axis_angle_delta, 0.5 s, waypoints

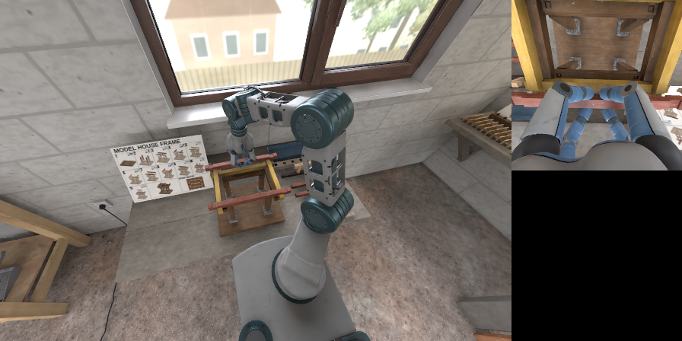R 508 80 268, 0 0 -100, 69 72 0, 28, tips 0 -21 156, 20 0 156, 0 26 156, -24 0 157. Base. Head -14 52. Camera 13 144 826, 60 -15 -78, -25 -97 0

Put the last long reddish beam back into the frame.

position: -0.1 0.1 -0.5; gripper: 1.3; thumb: 0.0 0.7 -0.3; index: -0.7 -0.3 -0.3; middle: -0.1 -0.7 -0.2; ring: 1.4 -0.3 -0.6
base: 0.0 0.0 0.0
head: -0.1 0.0
